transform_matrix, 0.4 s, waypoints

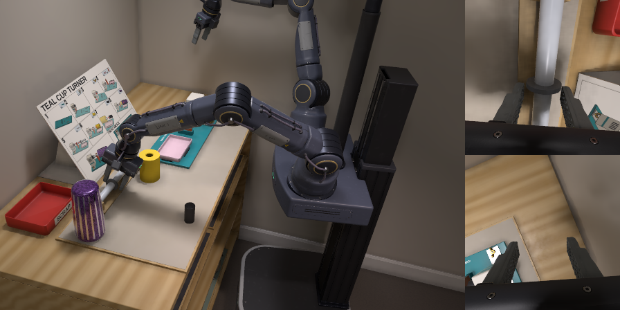R 518 -443 302, 30 -16 -94, -47 -88 0, 60. L 688 227 41, 34 -5 -94, 93 -16 34, 46. Base. Camera 313 1292 892, 1 -84 -55, -99 -7 9
right matrix: 0.831 -0.468 0.300 0.518 -0.441 -0.884 -0.159 -0.443 0.339 0.000 -0.941 0.302; gripper: 0.060
left matrix: 0.170 0.925 0.339 0.688 0.985 -0.162 -0.054 0.227 0.005 0.343 -0.939 0.041; gripper: 0.046
base: 0.000 0.000 0.000

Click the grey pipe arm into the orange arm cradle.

right matrix: 0.831 -0.468 0.300 0.518 -0.440 -0.884 -0.159 -0.443 0.340 0.000 -0.941 0.302
left matrix: 0.171 0.925 0.339 0.687 0.985 -0.162 -0.054 0.226 0.005 0.344 -0.939 0.041; gripper: 0.000
